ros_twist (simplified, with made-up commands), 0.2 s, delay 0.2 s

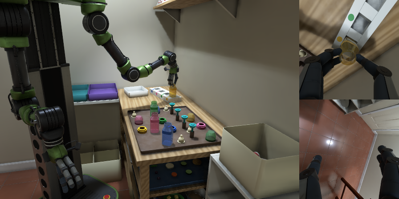R 471 -319 856, 66 -17 -73, 71 -18 68, 126, tips 0 -75 146, 12 74 147, -12 74 147. L 304 791 943, 1 -1 -100, 7 100 -1, 29, tips 0 22 145, 12 -24 146, -12 -24 146. Base. Camera 994 -642 1350, -51 80 -32, 84 54 0

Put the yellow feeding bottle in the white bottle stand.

right_twist: {linear: {x: 0.000, y: 0.000, z: 0.000}, angular: {x: 0.00, y: 0.00, z: 0.00}}
right_gripper: {position: 0.126}
right_thumb: {thumb_x: 0.000, thumb_y: 0.000, thumb_z: 0.000}
right_index: {index_x: 0.000, index_y: 0.000, index_z: 0.000}
right_middle: {middle_x: 0.000, middle_y: 0.000, middle_z: 0.000}
left_twist: {linear: {x: -0.003, y: -0.001, z: -0.025}, angular: {x: 0.00, y: 0.00, z: 0.00}}
left_gripper: {position: 0.014}
left_thumb: {thumb_x: 0.000, thumb_y: 0.000, thumb_z: 0.000}
left_index: {index_x: 0.000, index_y: 0.000, index_z: 0.000}
left_middle: {middle_x: 0.000, middle_y: 0.000, middle_z: 0.000}
cmd_vel: {linear: {x: 0.000, y: 0.000}, angular: {z: 0.00}}
